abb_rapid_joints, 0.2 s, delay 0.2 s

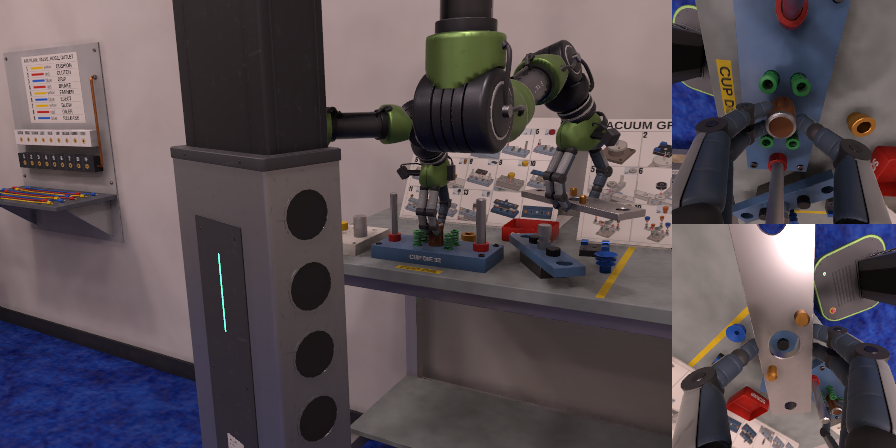R joints -15 -11 115 -21 -71 -146, 444 -161 162, -1 1 -100, -95 30 1, 51, tips 0 -34 145, 12 34 147, -12 34 147. L joints -20 -15 103 -28 -58 -134, 414 143 71, 0 0 -100, 96 29 0, 22, tips 0 19 144, 12 -20 146, -12 -20 146. Torso joints 834. Base. Camera -558 -728 387, 61 76 -23, 77 -63 -5
T_ROB_R: MoveAbsJ [-15.1,-10.9,115.0,-21.1,-70.6,-146.1], vmax, fine, tool0;
T_ROB_R: g_MoveTo 50.9;
T_ROB_R: Set_thumb [0.0,-33.5,144.7];
T_ROB_R: Set_index [11.5,34.5,146.6];
T_ROB_R: Set_middle [-11.5,34.4,146.6];
T_ROB_L: MoveAbsJ [-20.4,-14.7,102.9,-27.6,-57.6,-134.0], vmax, fine, tool0;
T_ROB_L: g_MoveTo 22.1;
T_ROB_L: Set_thumb [0.0,19.2,144.4];
T_ROB_L: Set_index [11.5,-19.8,146.2];
T_ROB_L: Set_middle [-11.5,-20.3,146.1];
Set_torso [834.5];
Set_base [0.0,0.0,0.0];

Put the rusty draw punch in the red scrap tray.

T_ROB_R: MoveAbsJ [-15.1,-10.9,115.5,-21.1,-71.0,-146.3], vmax, fine, tool0;
T_ROB_R: g_MoveTo 36.2;
T_ROB_R: Set_thumb [0.0,7.5,127.6];
T_ROB_R: Set_index [11.5,-0.4,134.6];
T_ROB_R: Set_middle [-11.5,-0.6,134.6];
T_ROB_L: MoveAbsJ [-20.1,-14.8,103.7,-27.3,-58.0,-134.6], vmax, fine, tool0;
T_ROB_L: g_MoveTo 7.5;
T_ROB_L: Set_thumb [0.0,-0.5,136.7];
T_ROB_L: Set_index [11.5,-2.8,140.3];
T_ROB_L: Set_middle [-11.5,-3.3,140.2];
Set_base [-0.2,-0.1,0.0];
